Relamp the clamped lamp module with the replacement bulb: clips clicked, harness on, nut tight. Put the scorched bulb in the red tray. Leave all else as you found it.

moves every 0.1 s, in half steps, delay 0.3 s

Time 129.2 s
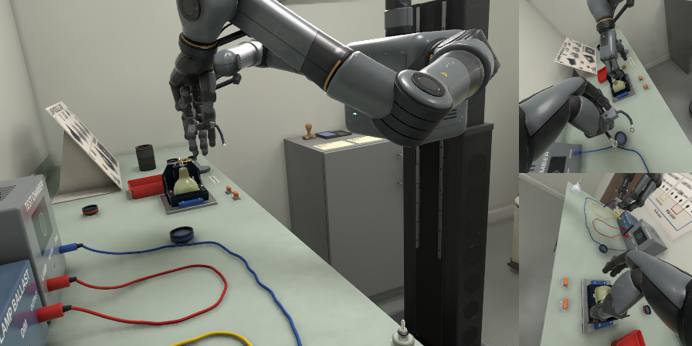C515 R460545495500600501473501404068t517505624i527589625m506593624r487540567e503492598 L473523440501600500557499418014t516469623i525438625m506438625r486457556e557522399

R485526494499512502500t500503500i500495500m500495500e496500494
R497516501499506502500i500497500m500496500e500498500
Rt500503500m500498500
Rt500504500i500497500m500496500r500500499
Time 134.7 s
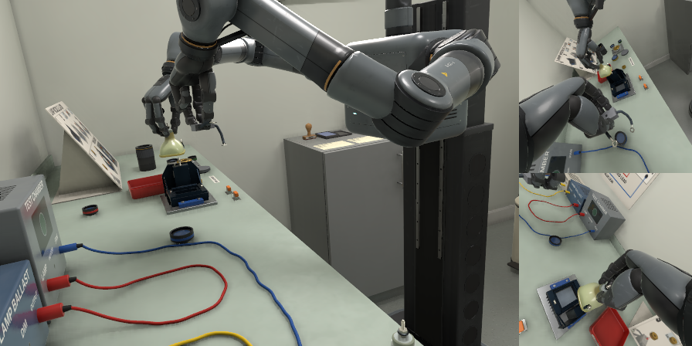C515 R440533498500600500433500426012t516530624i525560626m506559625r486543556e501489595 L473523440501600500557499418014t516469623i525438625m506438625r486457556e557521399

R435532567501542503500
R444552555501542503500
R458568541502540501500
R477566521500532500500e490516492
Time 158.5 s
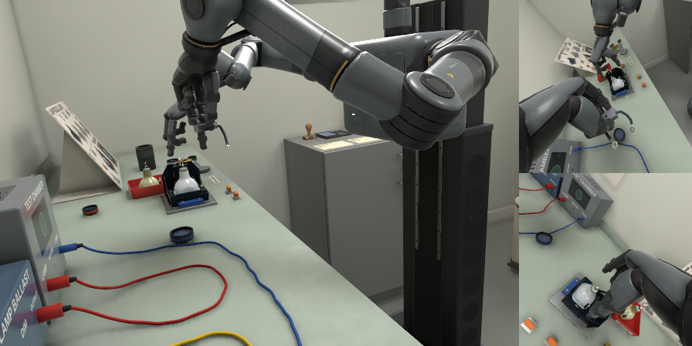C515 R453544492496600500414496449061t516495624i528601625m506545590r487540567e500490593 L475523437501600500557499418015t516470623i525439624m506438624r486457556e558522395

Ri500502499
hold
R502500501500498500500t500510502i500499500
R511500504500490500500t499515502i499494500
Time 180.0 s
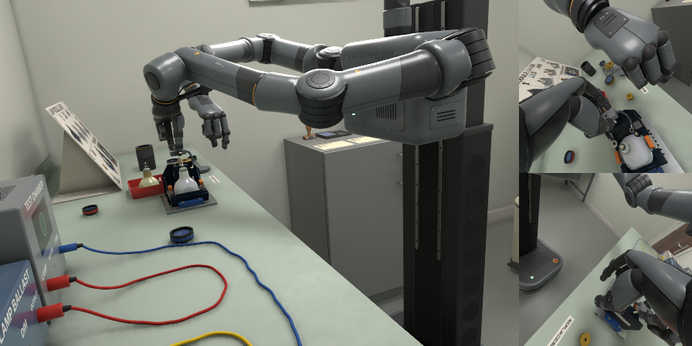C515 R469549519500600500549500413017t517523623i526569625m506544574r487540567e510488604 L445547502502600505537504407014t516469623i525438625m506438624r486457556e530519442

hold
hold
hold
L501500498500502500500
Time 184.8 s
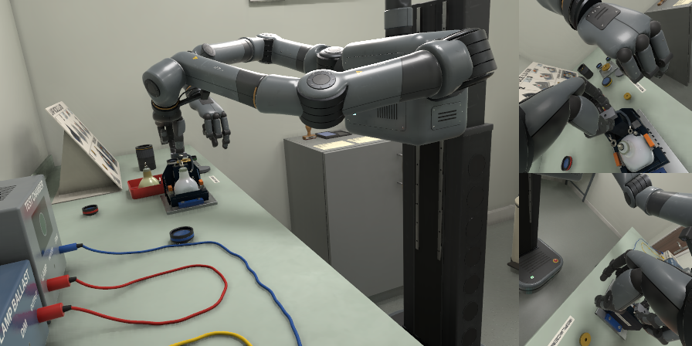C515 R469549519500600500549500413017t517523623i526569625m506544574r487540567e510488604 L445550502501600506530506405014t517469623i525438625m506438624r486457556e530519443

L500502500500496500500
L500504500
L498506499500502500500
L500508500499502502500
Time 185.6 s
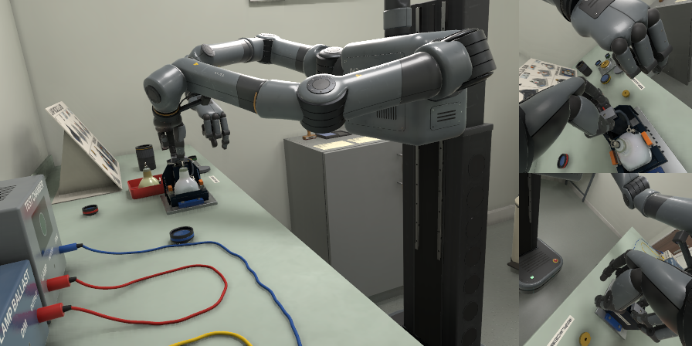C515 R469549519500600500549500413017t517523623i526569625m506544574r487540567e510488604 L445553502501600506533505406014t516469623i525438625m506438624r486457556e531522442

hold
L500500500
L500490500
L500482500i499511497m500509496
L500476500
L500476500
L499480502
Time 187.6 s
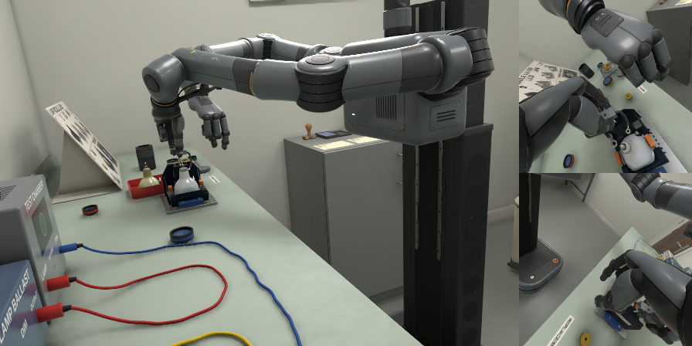C515 R468549519500600500549500413017t517523623i526569625m506544574r487540567e510488604 L445547502501600505533505406014t517469623i525438625m506438624r486457556e530508438

L498500499500500494500
L496502499503498486500
L498506499503498482500
L493496502503500486500
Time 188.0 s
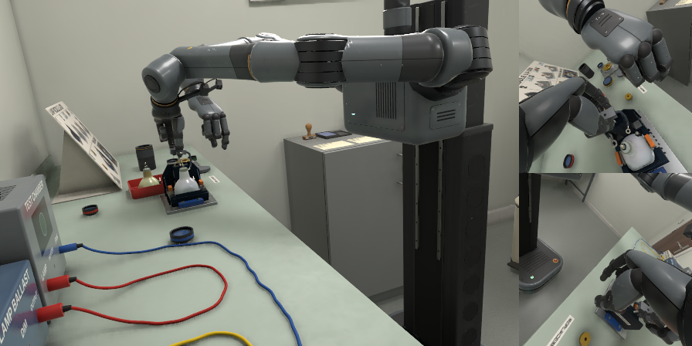C515 R468549519500600500549500413017t517523623i526569625m506544574r487540567e510488604 L445547502502600505533504406014t517469623i525438625m506438624r486457556e530500440

L483472506504502495500e496508582
Re500504500 L489480500501500496500e502512584
Re500512504 L514528492499496485500e504514572
Re503510503 L519538495499498485500e505514543
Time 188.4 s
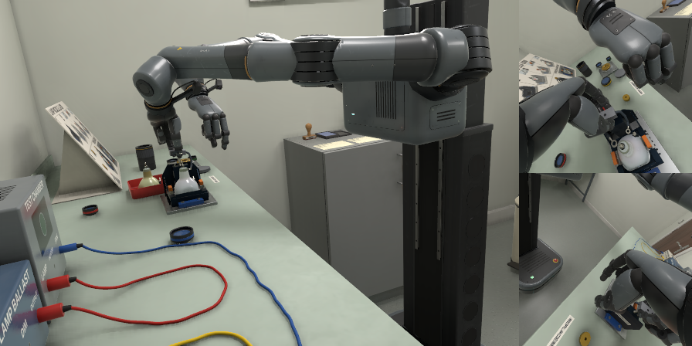C515 R468549519500600500549500413017t517523623i526569625m506544574r487540567e510487604 L443546502512599508533504406014t517469623i525438625m506438624r486457556e529501453

Re502498501 Le501502515
hold
hold
hold
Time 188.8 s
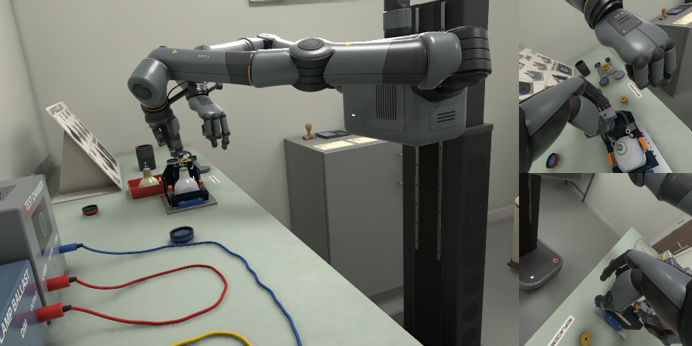C515 R468549519500600500549500413017t517523623i526569625m506544574r487540567e510488604 L445549501519598509535502406014t517469623i525438625m506438624r486457556e529503463

hold
hold
L500498500
Re499500502 L504492500e495536453
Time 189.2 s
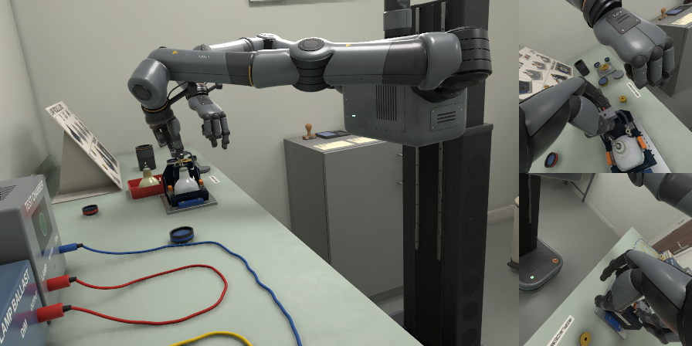C515 R468549519500600500549500413017t517523623i526569625m506544574r487540567e510488604 L445549501519598509535502406014t517469623i525438625m506438624r486457556e529503463

L511486498e491560417
L517484494e498550422
L526486499e503530437
L529482503e503518448
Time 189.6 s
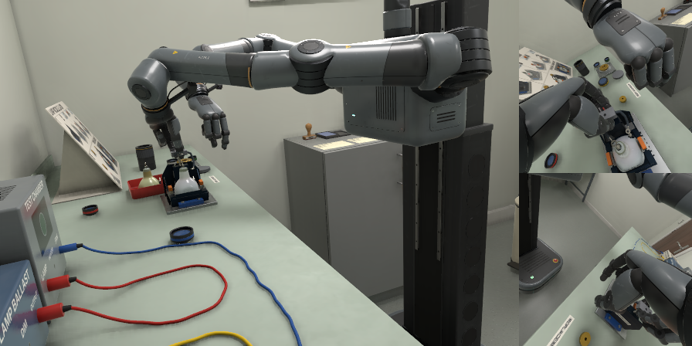C515 R468549519500600500549500413017t517523623i526569625m506544574r487540567e510488604 L446548502520598509534501406014t517469623i525438625m506438624r486457556e529510454

L521488502
hold
R500500500
hold
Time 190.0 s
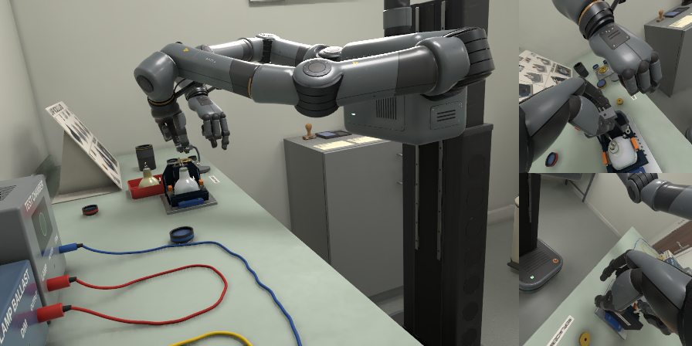C515 R468549519500600500549500413017t517523623i526569625m506544574r487540567e510488604 L451545501519598509535501406014t517469623i525438625m506438624r486457556e530515443

hold
hold
R503500497 L503500497 B501500498
R505500493 L507500494 B502500494
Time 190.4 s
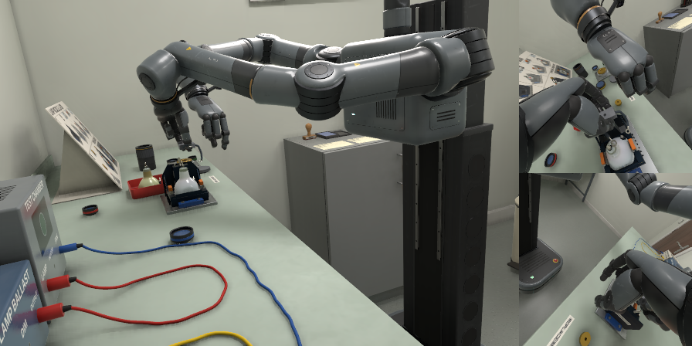C515 R468549519500600500549500413017t517523623i526569625m506544574r487540567e510488604 L451544501519598509535502406014t517469623i525438625m506438624r486457556e530515443

R507500494500498500500 L507500492500498500500 B504500489
R508500495 L509500493 B505500485
R512500492500496500500 L512500490498496499500 B506500482
R514500486500494500500 L517500483499496497500 B507500480
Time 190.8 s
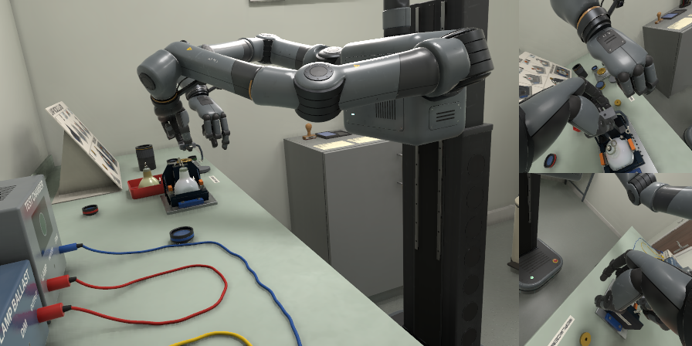C515 R469549520500600500548500412017t517523623i526569625m506544574r487540567e511488605 L451544502519598509534502406014t517469623i525438625m506438624r486457556e528516441

R513498479500494500500 L517500476501496498500 B508500479
R511498474500494500500 L516500471502494501500 B508500479
R509500471500494500500 L514500467500492500500 B507500481
R510500472500494500500 L514500467500492500500 B506500483
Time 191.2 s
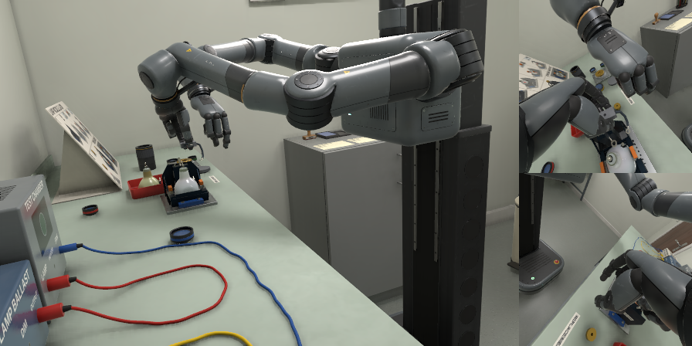C515 R469549523500600500546500411017t517523623i526569625m506544574r487540567e512488608 L451544506520598508531501405014t517469623i525438625m506438624r486457556e523520438

R509500474500492500500 L513498468500494500500 B505500486
R506500477500492500500 L509498471501494498500 B505500489
R503500480 L506500477500496498500 B503500493
R500500482500496500500 L503502478500496500500
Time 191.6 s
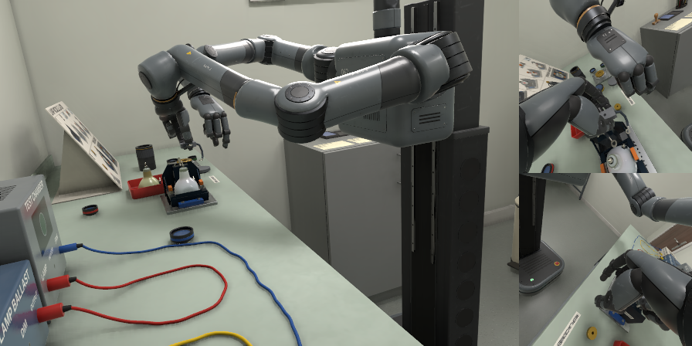C515 R469549523500600500546500411017t517523623i526569625m506544574r487540567e512489609 L451545506519598508531501405014t517469623i525438625m506438624r486457556e520523433

R500500484 L504498482500496500500
R501498488500498500500 L503496486
R500498492500498500500 L500500492500498500500
hold
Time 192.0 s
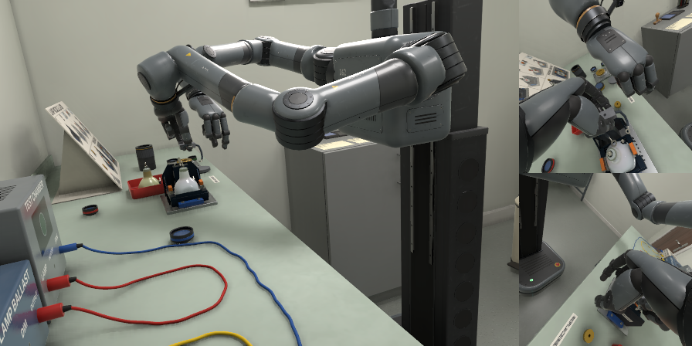C515 R468549521500600500548500412017t517523623i526569625m506544574r487540567e509490608 L451545503520598508533501406014t517469623i525438625m506438624r486457556e518525429

hold
hold
R502500500
hold
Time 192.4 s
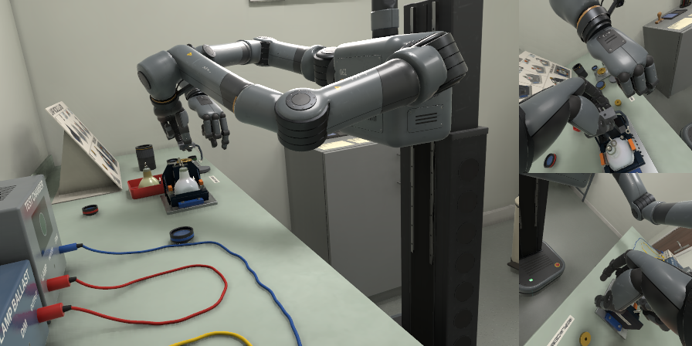C515 R468549519500600500549500413017t517523623i526569625m506544574r487540567e508490606 L451545501520598509534501406014t517469623i525438625m506438624r486457556e519526428

hold
L485502501
L471506499
L471510501
L477512501500500498500
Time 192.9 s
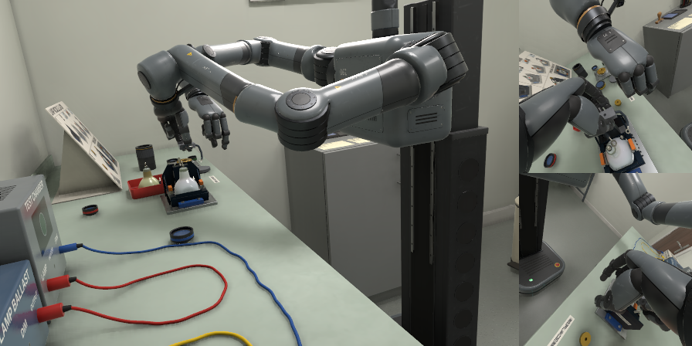C515 R468549519500600500549500413017t517523623i526569625m506544574r487540567e508490606 L451545501520598509534501406014t517469623i525438625m506438624r486457556e519525429

L488516499
L496518499
L500512500
L500504500500500502500
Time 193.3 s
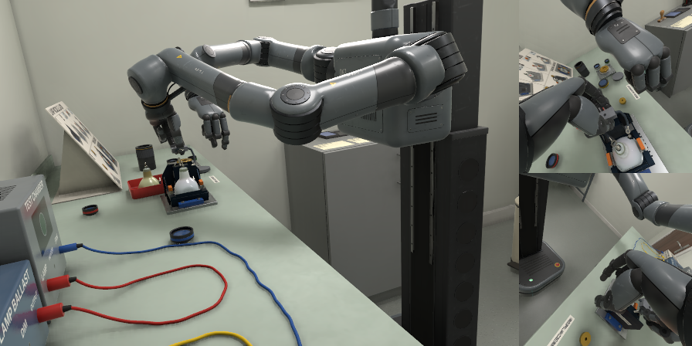C515 R468549519500600500549500413017t517523623i526569625m506544574r487540567e508490606 L446547502521597509534501406014t517469623i525438625m506438624r486457556e517523433

hold
hold
hold
L500502500502500500500
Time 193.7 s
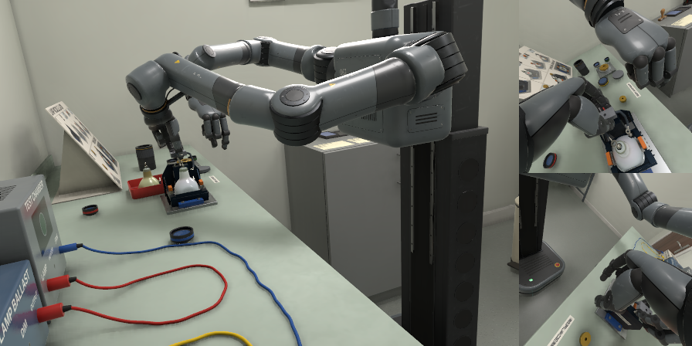C515 R468549519500600500549500413017t517523623i526569625m506544574r487540567e508490606 L445549502520598509534501406014t517469623i525438625m506438624r486457556e517524433

L500508500
L500512500
L500512500
L500512500
L500512500
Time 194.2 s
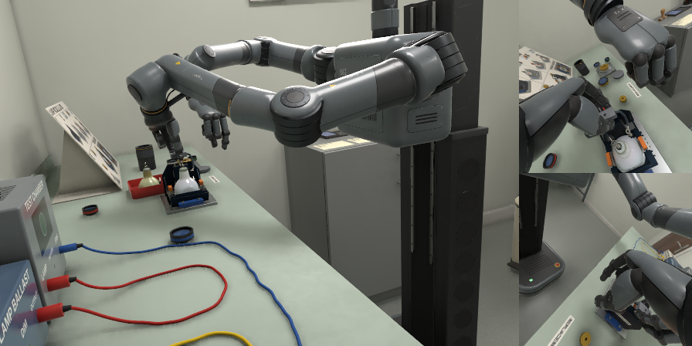C515 R468549519500600500549500413017t517523623i526569625m506544574r487540567e508490606 L445550501520598510534502406014t517469623i525438625m506438624r486457556e518525433

L500508500
hold
L500506498
hold
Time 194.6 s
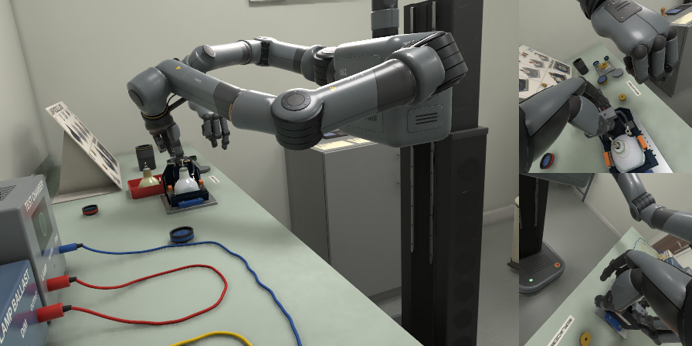C515 R469549519500600500549500413017t517523623i526569625m506544574r487540567e508490606 L445552502520598510534503406014t517470623i525439625m506439624r486457556e518526433

hold
L500504498
L500502498t501486496i499508498m500507498
Lt500495499i500503499m500502499
Lt500501500i500499500m500499500
Lt500501500
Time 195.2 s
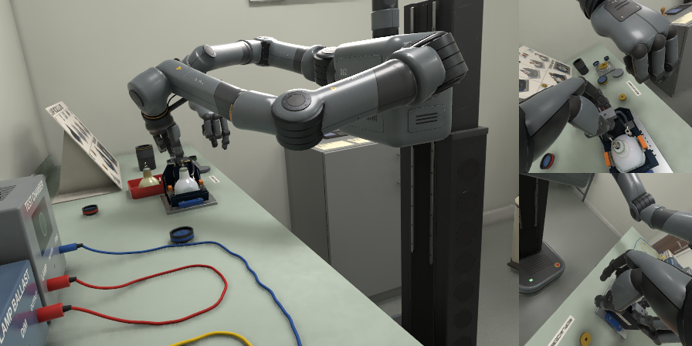C515 R469549519500600500549500413017t517523623i526569625m506544574r487540567e508490606 L445552502520598510534503406015t517470623i525439625m506438624r486457556e518526433

Lt500501500i500498500m500498500
Lt500502500i500498500m500497500
Lt500505500i501493500m500493501r500501502
L500500500t500506500m500492501r500501505
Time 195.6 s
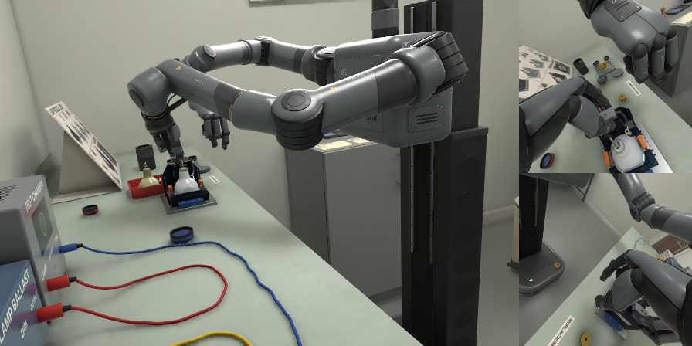C515 R468549519500600500549500413017t517523623i526569625m506544574r487540567e508490606 L445552502520598510534502406018t516472624i525437625m506437623r486457556e518526433

Lt500503500m500496501r500501505
Lr500501505
L502498500500500502500m500499500r500501505
L502498500496500507500r500501505
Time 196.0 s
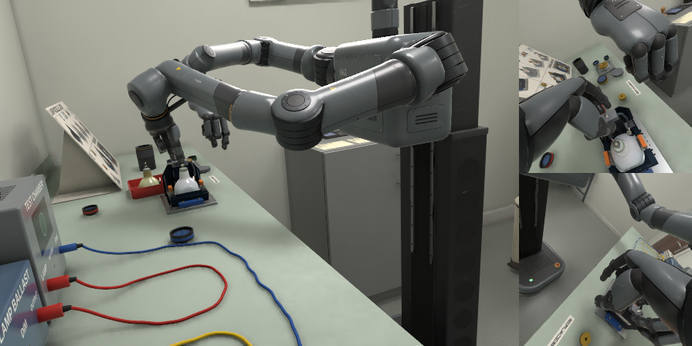C515 R468549519500600500549500413017t517523623i526569625m506544574r487540567e508490606 L445553501520598509534502406030t516477624i526430625m506430624r487458560e518526433

L502498500493500513500m500499500
L504498501492500517500
L504498501492500519500
L502498500492502519500
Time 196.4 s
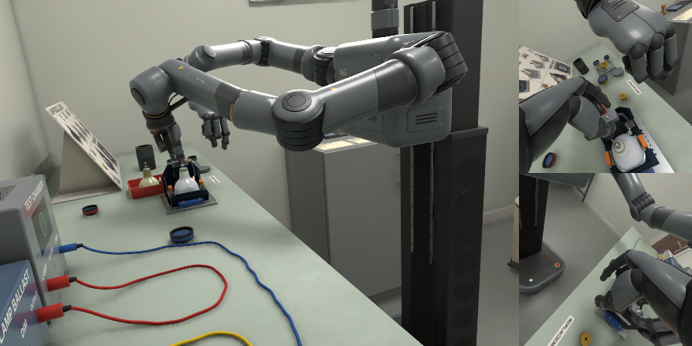C515 R468549519500600500549500413017t517523623i526569625m506544574r487540567e508490606 L445552502516598508534502406030t516477624i526430625m506429624r487459565e518527432

L502498500492502515500
L502500500496500509500
hold
hold
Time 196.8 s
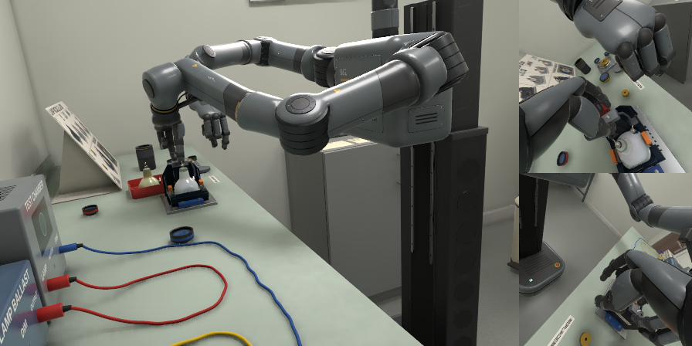C515 R468549519500600500549500413017t517523623i526569625m506544574r487540567e508490606 L445552501502600501533500406030t516477624i526430625m506429625r487459566e520528428

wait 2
Rt500499500i500502500m500500501
Rt500491502i501511502m500501512
Rt500479502i502520502m500513534
Rt500470499i503530499m500544546
Rt500472497i503526497m500558537
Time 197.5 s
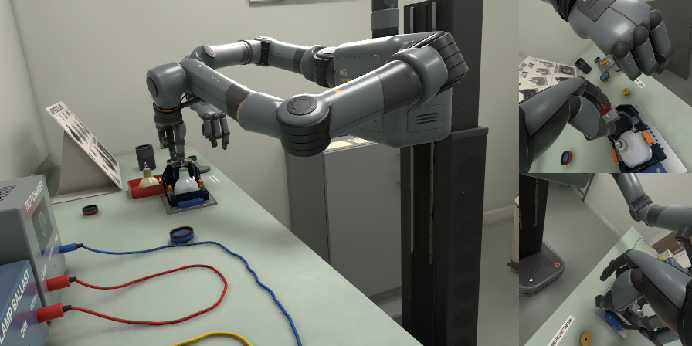C515 R468549519500600500549500413018t517523623i526570625m506544575r487540567e508490606 L445552502500600500534500406030t516477624i526430625m506429625r487459566e520528428

Rm500545516
Rm500526502
Rm500511499
hold
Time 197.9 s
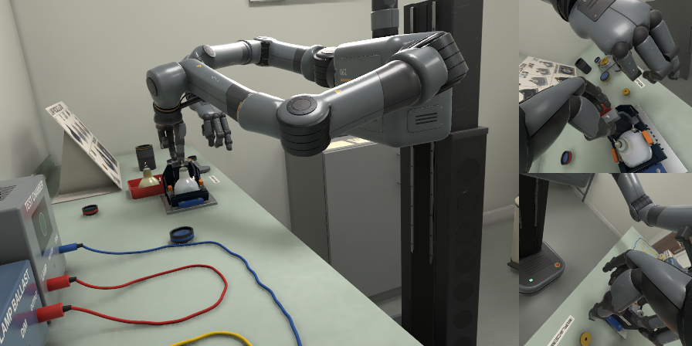C515 R468549519500600500549500413088t517491623i529602625m506590625r487540567e508490606 L445552502500600500534500406030t516477624i526430625m506429625r487459566e520528428

hold
hold
Rt500504501i500497501m500496500 L500482500
L500466498
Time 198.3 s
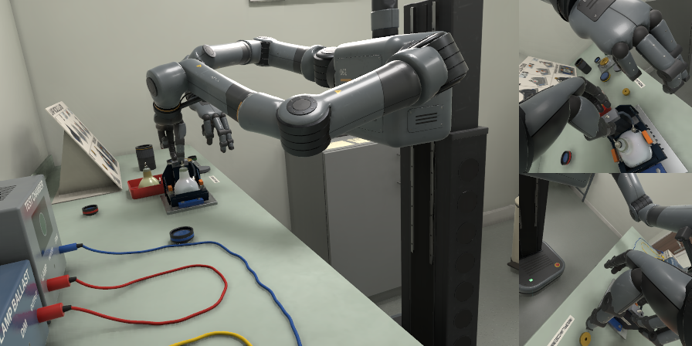C515 R468549519500600500549500413096t517487622i529606624m506606624r487540567e508490606 L445552502500600500534500406030t516477624i526430625m506429625r487459566e520528428

L504458491
R498502501t500507501i500496500m500497500 L511458478
R484512507500498500500t500512501i499491500m500493500 L522464452500496500500
R468526515500496500500t500515501i499488500m500487500 L533472428500492500500e528500435
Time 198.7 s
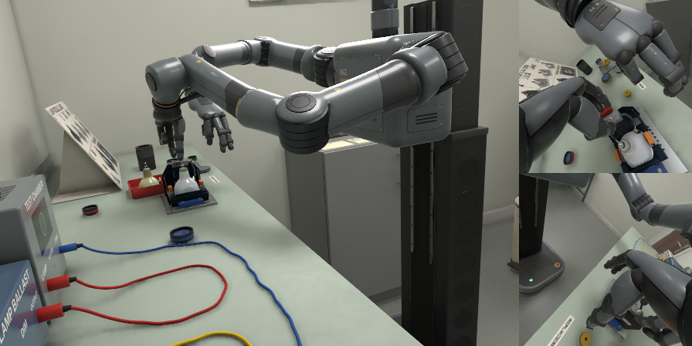C515 R468549519500600500549500413096t517490622i529603624m506603624r487540567e508490606 L445547501500600500534500406030t516477624i526430625m506429625r487459566e519526427

R452540522500494500500t500513500i499488500m500487500 L538478415500488498500
R440550529500494500500t500513500i499488500m500488500 L542482409500486498500
R437552532500494500500t500513500i499488500m500488500 L543486412500488498500
R442550529500492502500t500508500i499488500m500488500 L543484412499488498500
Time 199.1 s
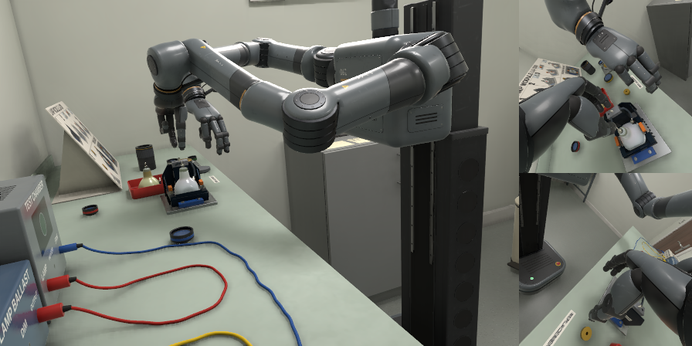C515 R465552521500600500550500413078t517501624i528594625m506596624r487540567e506491605 L449541492500600500536500407030t516477624i526430625m506429625r487459566e523526419

R460548521500494502500t500505500i500495500m500494500 L544484410499488498500
R481540510501496502500t500502500i500496500m500495500 L544484410500488498500
R493522503m500499500 L545484406500488498500
R498506500t500509499i500494499m500495499r500500498 L544484408499488498500
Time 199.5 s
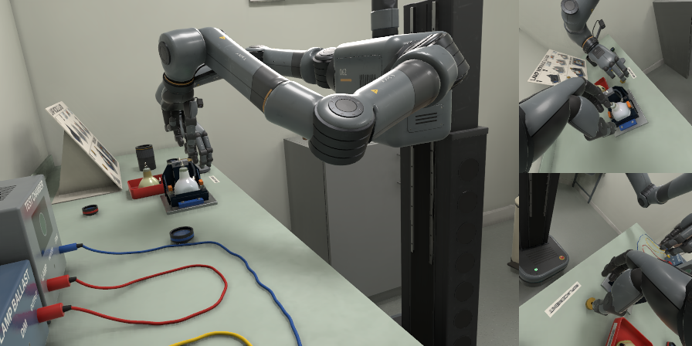C515 R451564528500600499555499417046t517516624i526578625m506579624r487540567e500499600 L460536470500600500547500412030t516477624i526430625m506429625r487459566e536528401

R500500500500500500500t500501500i500499500m500499500r500500499 L537486420499490498500
Rt500508498i500495499m500495499r500500499 L529488437498492500500
R500500500t500497500i500502500m500500501r500500501 L516492465500494500500
L505498489500498498500
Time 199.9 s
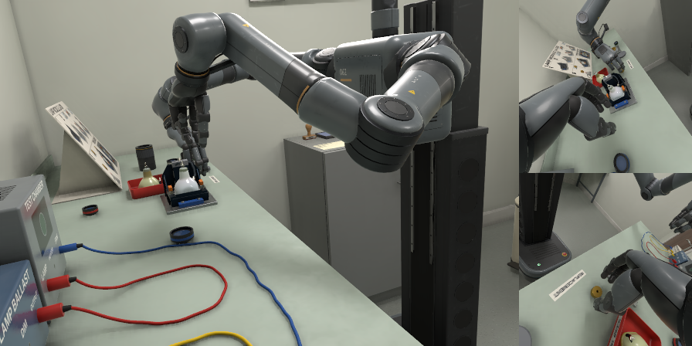C515 R449569529500600500556500417037t517521623i526574624m506575624r487540566e499500599 L469533450500600500554500416030t516477624i526430625m506429625r487459566e549529390

hold
Rm500501500
hold
hold
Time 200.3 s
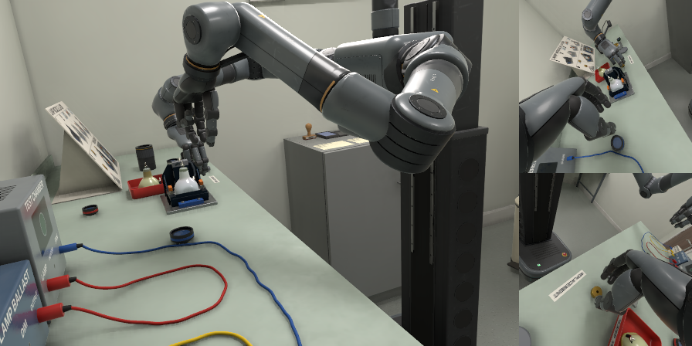C515 R449569529500600500556500417038t517520623i526574624m506574625r487540566e499500599 L472531444501600500557500418030t516477624i526430625m506429625r487459566e553528388

hold
hold
R500514500
R502528499
R502532499e495506495
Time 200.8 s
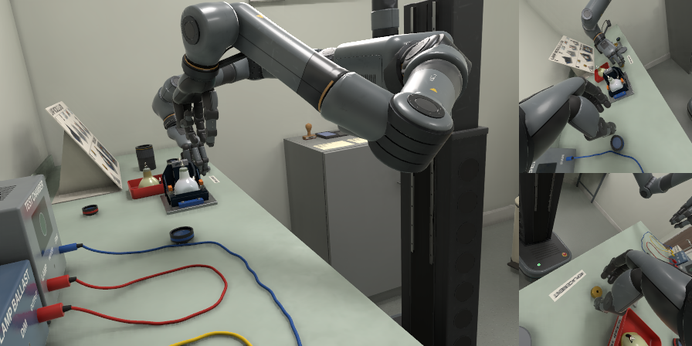C515 R449569529500600500556500417039t517519623i526575624m506575625r487540566e499500599 L472532444501600500557500418030t516477624i526430625m506429625r487459566e553528388

R500526500
R500514500
R502506500
hold
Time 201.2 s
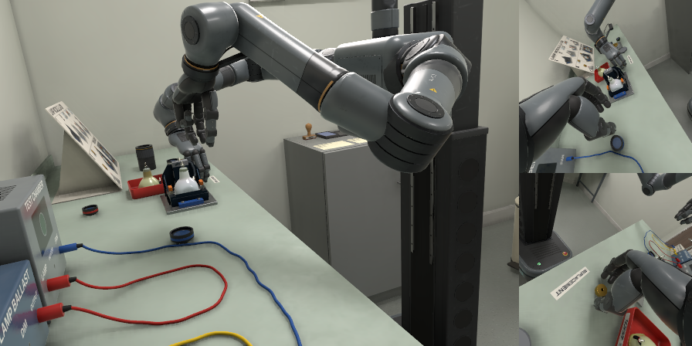C515 R449574529500600500556500417039t517519623i526575624m506575625r487540566e498502599 L472532444501600500557500418030t516477624i526430625m506429625r487459566e552528388

Rt500502500i500498500m500497500
Rt500504500i500496500m500495500
Rm500495500
Rt500504500i500497500m500495500
Rt500503500i500496500m500495500
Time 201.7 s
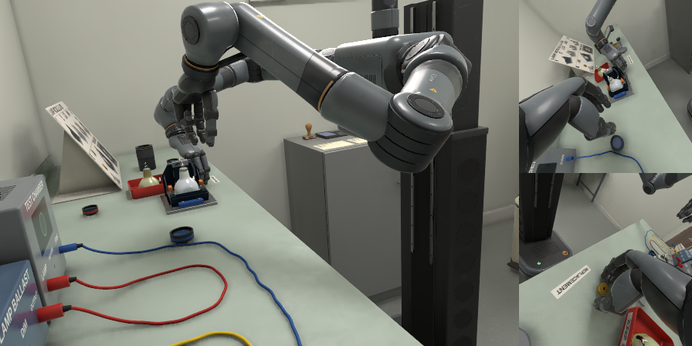C515 R449575529500600500556500417037t517520623i526574624m506574625r487540566e498502599 L472532444501600500557500418030t516477624i526430625m506429625r487459566e552528388

Rt500503500m500495500
Rt500503500i500497500m500495500
Rt500503500i500497500m500495500
Rt500503500i500497500m500495500
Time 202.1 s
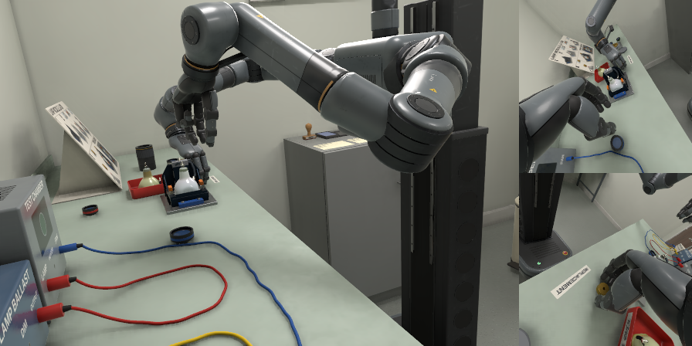C515 R449575528500600500556500417029t517524623i526570624m506568625r487540566e498502599 L472532444501600500557500418030t516477624i526430625m506429625r487459566e552528388

Rt500503500i500497500m500495500
Rt500499500i500497500m500500499
Ri500497500
Ri500497500m500501499
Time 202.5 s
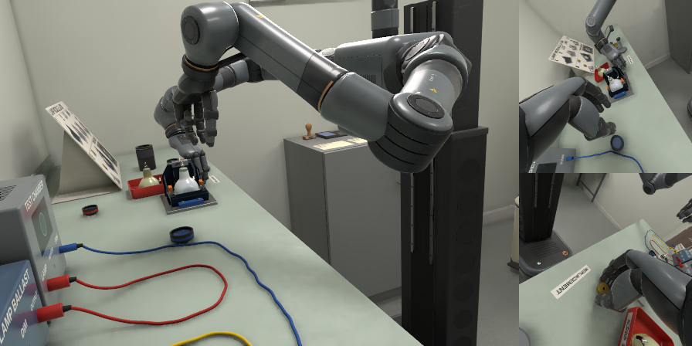C515 R449575528500600500556500417021t517527623i525566624m506562625r487540566e498502599 L472532444501600500557500418030t516477624i526430625m506429625r487459566e552528388

Rt500501500i500501500
Rt500508498i500498499m500497499r500500499
R500498500t501512498i500496499m500495499r500500497
R500484500t500509498i500497499m500496499
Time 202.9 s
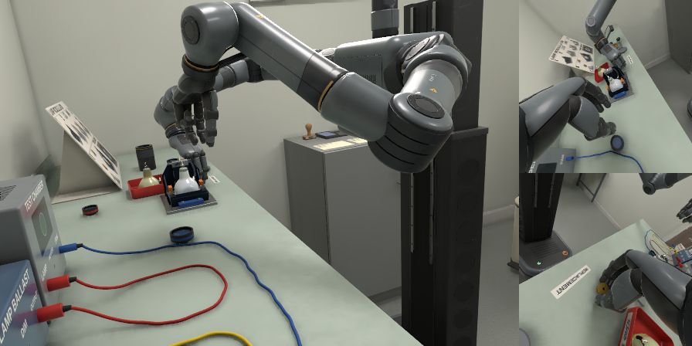C515 R449575528500600500556500417021t517525623i525563624m506563624r487540566e498502599 L472532444501600500557500418030t516477624i526430625m506429625r487459566e552528388

R500466500t501509498i500495499m500495498r500500497
R500458500t501510497i500494498m500494497r500500497
R500462500t501512497
R500478500i499493498m500493498r500500497
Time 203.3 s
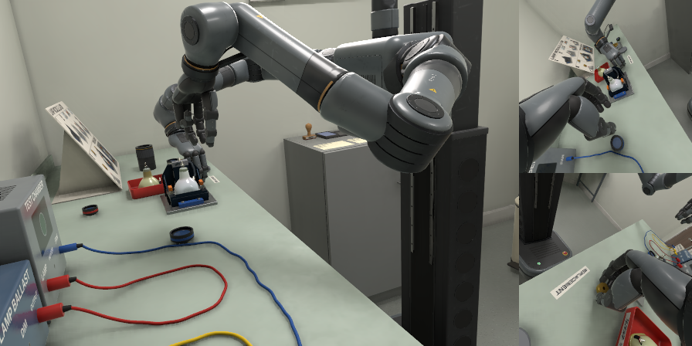C515 R449572529500600500556500417018t517529623i525564624m506562624r487540563e498501599 L472532444501600500557500418030t516477624i526430625m506429625r487459566e552528388

Rt501513497r500500497
hold
Rt501514496m500493497r500501498
R500496498500498500500i499493498r500501498
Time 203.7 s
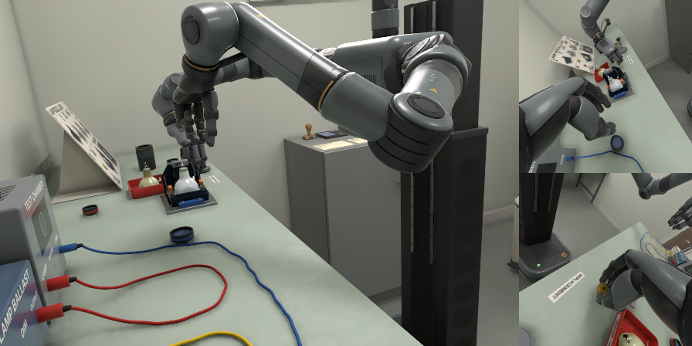C515 R449567529500600500556500417017t517529623i525563624m506561624r487540560e499499600 L472532444501600500557500418030t516477624i526430625m506429625r487459566e552528388

R499474494500492500500t501515496
R499446485500486500500i499492498r500501499
R497424477500480500500t502515496m500492497e487476476
R495414470500476500500t502516496r500501499e480474464
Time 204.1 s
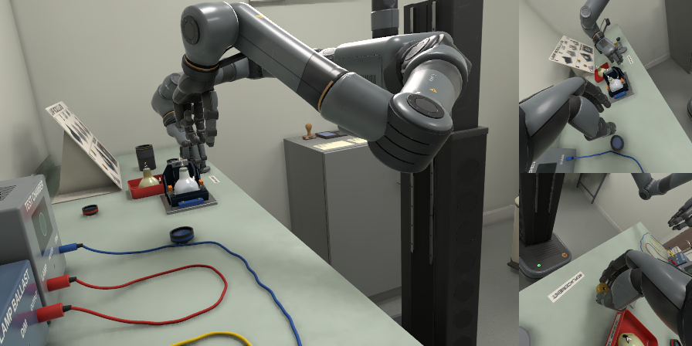C515 R449565528500600500559500419016t517529623i525563624m506561624r487541557e499499599 L472532444501600500557500418030t516477624i526430625m506429625r487459566e552528388

R493424453500472500500t502516495m500492496e469484448
R489440434500470498500t502518495i499491497m500491496e463490430
R485466416500470498500
R484492410502474500500
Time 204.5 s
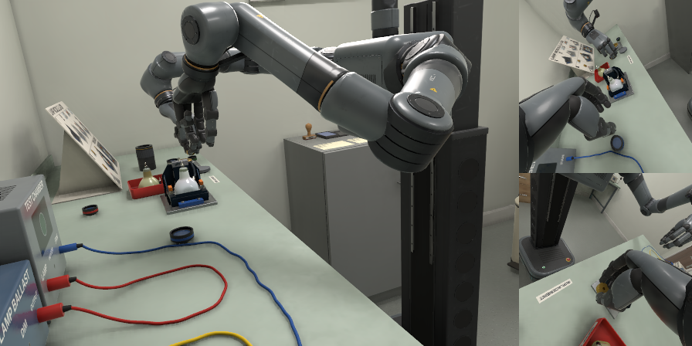C515 R448548521500600500572500430016t517529623i525563624m506561624r486542556e494495591 L472532444501600500557500418030t516477624i526430625m506429625r487459566e552528388

R490512430500482500500
R493520459500490502500
R497516485500496502500
hold
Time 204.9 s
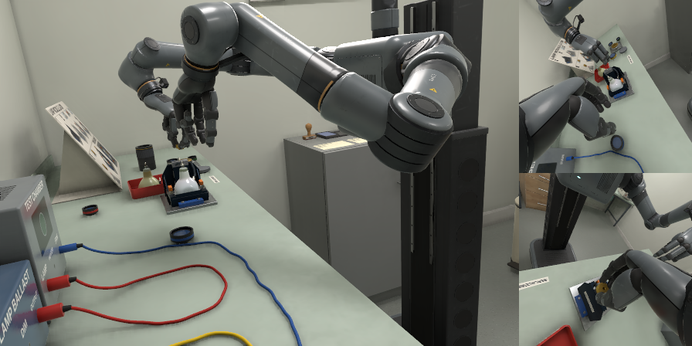C515 R445545503501600500584499445016t517529623i525563624m506560624r486543556e486496573 L472532443501600500557500418030t516477624i526430625m506429625r487459566e553528388

hold
hold
hold
R500504498
